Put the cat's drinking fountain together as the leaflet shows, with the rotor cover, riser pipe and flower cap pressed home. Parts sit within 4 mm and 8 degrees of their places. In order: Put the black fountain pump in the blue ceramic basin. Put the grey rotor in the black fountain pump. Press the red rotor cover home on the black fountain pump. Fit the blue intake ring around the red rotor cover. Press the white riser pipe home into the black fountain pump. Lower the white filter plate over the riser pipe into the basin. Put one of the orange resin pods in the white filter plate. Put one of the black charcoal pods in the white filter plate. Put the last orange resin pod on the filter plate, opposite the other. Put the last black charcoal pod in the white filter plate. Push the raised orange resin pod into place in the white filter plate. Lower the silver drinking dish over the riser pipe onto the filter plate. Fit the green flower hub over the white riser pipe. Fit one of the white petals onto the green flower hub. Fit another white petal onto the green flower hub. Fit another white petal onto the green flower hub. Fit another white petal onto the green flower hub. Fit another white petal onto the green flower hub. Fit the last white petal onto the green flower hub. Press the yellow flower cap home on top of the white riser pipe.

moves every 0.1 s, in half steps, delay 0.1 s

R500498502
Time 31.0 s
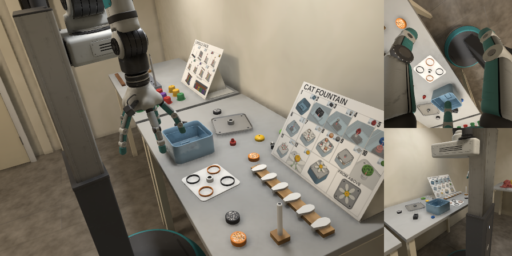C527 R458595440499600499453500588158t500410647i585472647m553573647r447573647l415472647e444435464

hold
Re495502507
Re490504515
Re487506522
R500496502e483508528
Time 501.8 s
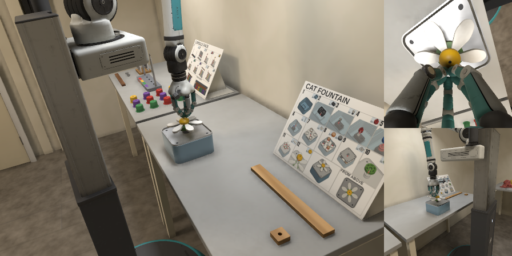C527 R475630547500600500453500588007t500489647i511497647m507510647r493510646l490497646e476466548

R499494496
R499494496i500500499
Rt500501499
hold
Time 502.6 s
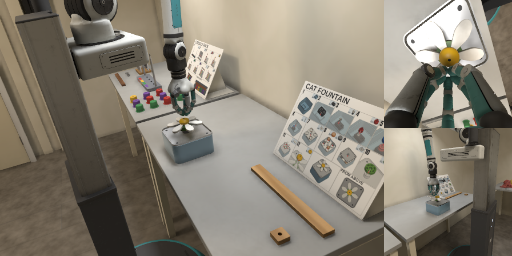C527 R475626547500600500453500588011t500486647i513496646m508510647r492511646l488496646e475461546

R525470493t500490500i510497500m506509500r494509500l489497500
R542468482t500489500i511496500m507510500r493509500l489497500
R552466469t500489500i511496500m507510500r493510500l489496500
R549472451t500489500i512496501m507510500r493510501l489496501
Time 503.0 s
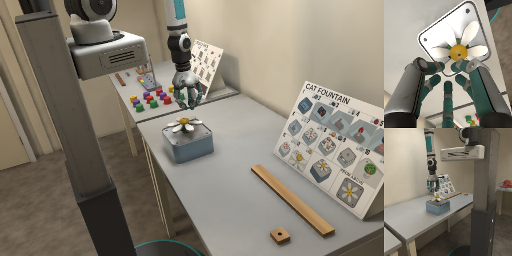C527 R482620545500600500453500588033t500475647i523493646m514519646r486519646l477493646e476456540

R545480439t500489500i512496501m507510500r493510501l488496501
R542486434t500489500i512496500m507510500r493510500l488496500
R543486432t500489500i511496500m507510500r493509500l489496500
R543486432t500489500i511497500m507510500r493509500l489497500
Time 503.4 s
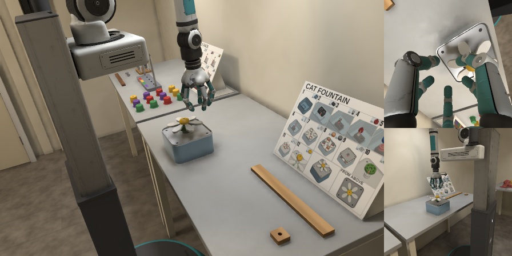C527 R493616530500600500453500588065t500459647i538487647m524533646r477532647l462487647e484452524

R543484432t500489500i511497500m507509500r493510500l489497500
R542484434t500489500i511497500m507509500r493510500l489497500
R542486434t500489500i511496500m507509500r493510500l489496500
R543486432t500489500i512496500m507510500r493510500l488496500
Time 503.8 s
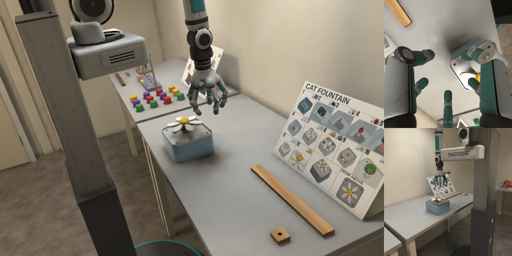C527 R502613515500600500453500588093t500445647i551484647m532544647r468544647l449484647e488450510

R541486431t500489500i512496500m507510500r493509500l488496500
R534490441t500489500i511496500m507510500r493509500l489496500
R525494455t500489500i511496500m507509500r493509500l489496500
R519494468t500489500i511496500m507509500r493510500l489496500
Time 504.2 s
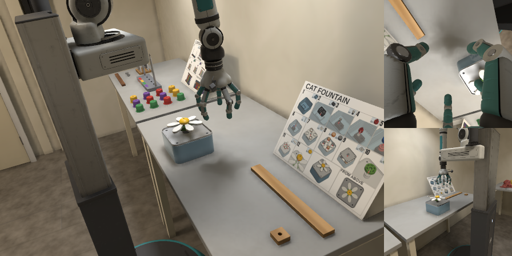C527 R509611504500600501453499588118t500433647i563479647m539554647r461554647l437479647e489449501

R514496475t500489500i511497500m507509500r493510500l489497500
R505498485t500488500i511497500m506509500r493509500l489497500
R500498494t500489499i511497499m506509499r493509499l489497499
Rt500489499i510497499m506509499r494508499l490497499
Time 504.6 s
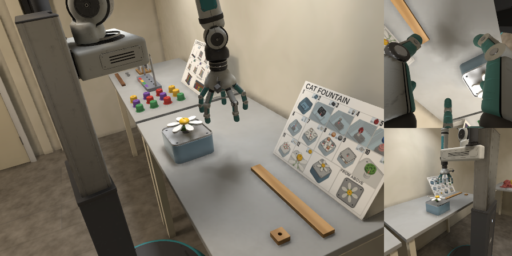C527 R512611500500600500453500588147t500418647i577475647m548565647r452566647l423475647e490449497

Rt500494500m504506500
Rr498503500
hold
hold
R497500501
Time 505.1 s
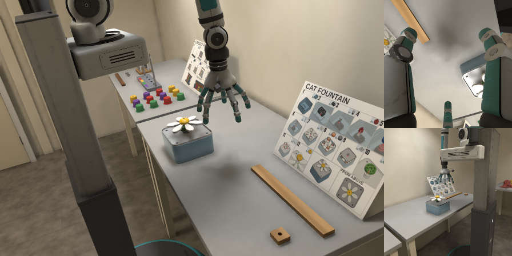C527 R512611500500600500453500588158t500410647i586472646m553573647r447573646l414472646e489449497

hold
hold
hold
R499498497
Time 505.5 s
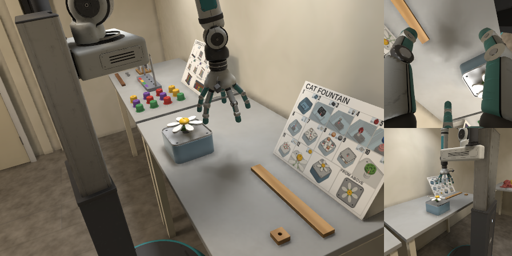C527 R512611500500600500453500588158t500410647i586472646m553573647r447573646l414472646e490449497

hold
hold
hold
hold
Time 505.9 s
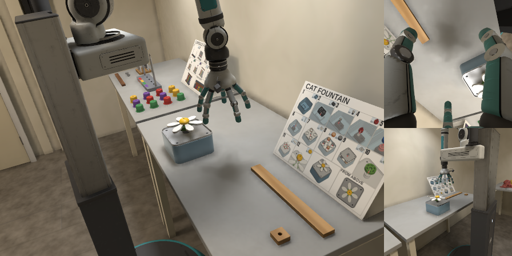C527 R512611500500600500453500588158t500410647i586472646m553573647r447573646l414472646e490449497

hold
hold
hold
hold
